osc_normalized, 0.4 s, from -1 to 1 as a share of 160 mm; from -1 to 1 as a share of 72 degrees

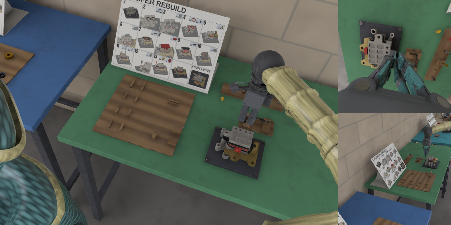R 723 -331 133, 1 -1 -100, 100 0 1, 8. Base. Camera -6 -359 971, 57 24 -78, 46 -88 7

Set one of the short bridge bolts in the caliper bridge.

[-0.122, 0.020, 0.015, 0.000, 0.002, 0.081, 1.00, 0.000, 0.000, 0.000]
